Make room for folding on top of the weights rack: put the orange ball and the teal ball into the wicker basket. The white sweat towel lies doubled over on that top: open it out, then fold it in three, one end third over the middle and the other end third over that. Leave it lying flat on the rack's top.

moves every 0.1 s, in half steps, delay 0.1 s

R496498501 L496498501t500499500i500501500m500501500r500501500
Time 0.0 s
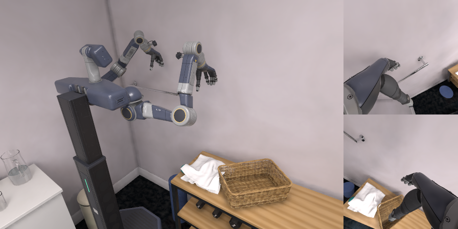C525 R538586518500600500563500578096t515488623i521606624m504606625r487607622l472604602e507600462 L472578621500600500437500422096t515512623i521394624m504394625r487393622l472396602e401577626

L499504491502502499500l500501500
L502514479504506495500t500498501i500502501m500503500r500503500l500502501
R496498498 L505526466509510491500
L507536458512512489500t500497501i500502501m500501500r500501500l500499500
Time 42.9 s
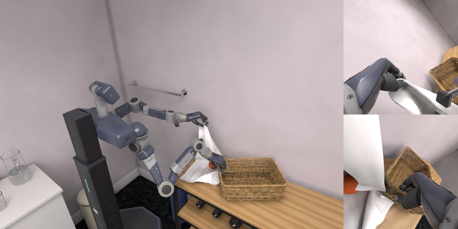C525 R558722514508600499600492496002t515537623i520555624m504555624r488554622l473554609e475719481 L546664553570571495429570505000t515462625i521450626m505449626r488453622l472451610e427638603

hold
hold
hold
hold
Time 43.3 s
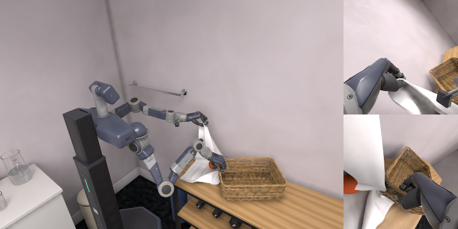C525 R558722514508600499600492496002t515537623i520555624m504555624r488554622l473554609e475719481 L546664553570571495429570505000t515462625i521450626m505449626r488453622l472451610e427638603

hold
L497496502
hold
hold
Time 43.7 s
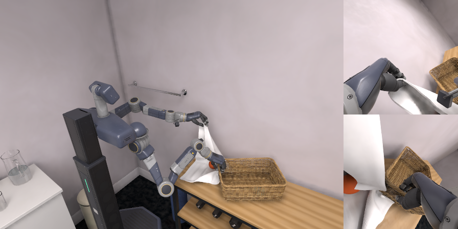C525 R558722513508600499600492496002t515537623i520555624m504555624r488554622l473554609e475719481 L546663553570571495429570505000t515462625i521450626m505449626r488453622l472451610e427638603

hold
hold
hold
hold
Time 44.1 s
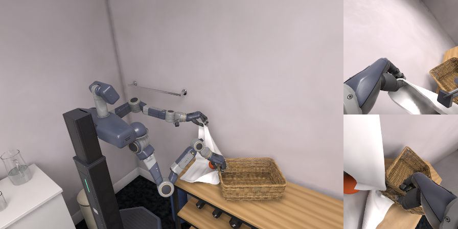C525 R558722513508600499600492496002t515537623i520555624m504555624r488554622l473554609e475719481 L546663553570571495429570505000t515462625i521450626m505449626r488453622l472451610e427638603

hold
hold
hold
hold
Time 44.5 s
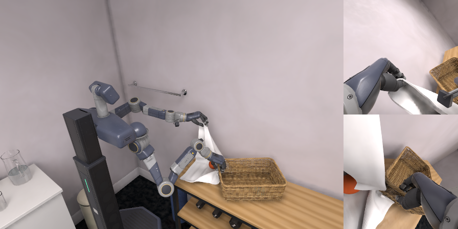C525 R558722513508600499600492496002t515537623i520555624m504555624r488554622l473554609e475719481 L546663553570571495429570505000t515462625i521450626m505449626r488453622l472451610e427638603

hold
hold
hold
hold
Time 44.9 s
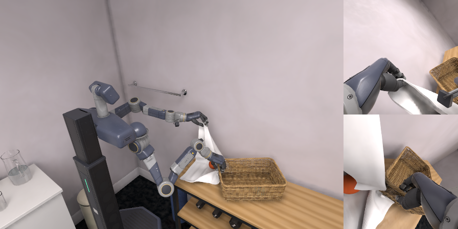C525 R558722513508600499600492496002t515537623i520555624m504555624r488554622l473554609e475719481 L546663553570571495429570505000t515462625i521450626m505449626r488453622l472451610e427638603

hold
hold
hold
hold
